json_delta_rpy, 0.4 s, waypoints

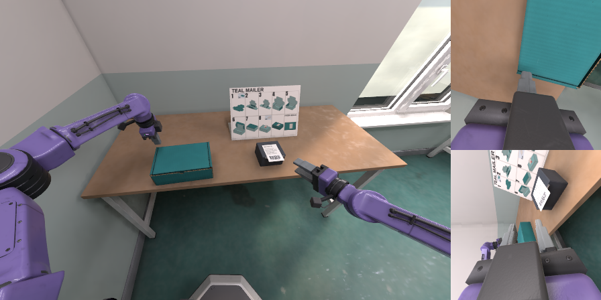R 494 -273 171, 84 48 -26, -7 -39 -92, 40. L 651 323 151, 19 3 -98, -97 -16 -19, 0. Base. Head 1 45. Camera 132 1 614, 71 1 -70, 1 -100 0

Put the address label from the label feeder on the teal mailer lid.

{"right": {"position": {"x": 46.8, "y": 27.1, "z": -74.7}, "rotation": {"roll": 15.8, "pitch": 6.0, "yaw": -24.1}}, "left": {"position": {"x": 0.1, "y": -0.1, "z": -0.1}}, "head": {"pan": 0.0, "tilt": -0.1}}
